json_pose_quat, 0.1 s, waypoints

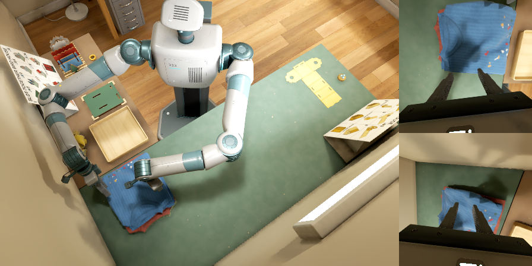R 654 -354 165, 35 28 -89, -70 -55 -45, 43. L 607 -127 189, -1 0 -100, -70 -71 0, 75. Base. Camera 827 88 1452, -35 -1 -94, -5 100 1
{"right": {"position": [0.654, -0.354, 0.165], "rotation": [0.209, -0.875, 0.424, -0.101], "gripper": 0.043}, "left": {"position": [0.607, -0.127, 0.189], "rotation": [0.000, 0.926, -0.379, -0.003], "gripper": 0.075}, "base": [0.000, 0.000, 0.000]}

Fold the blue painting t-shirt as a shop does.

{"right": {"position": [0.702, -0.321, 0.165], "rotation": [0.146, -0.890, 0.426, -0.070]}, "left": {"position": [0.626, -0.111, 0.179], "rotation": [-0.001, 0.922, -0.388, -0.002], "gripper": 0.070}}
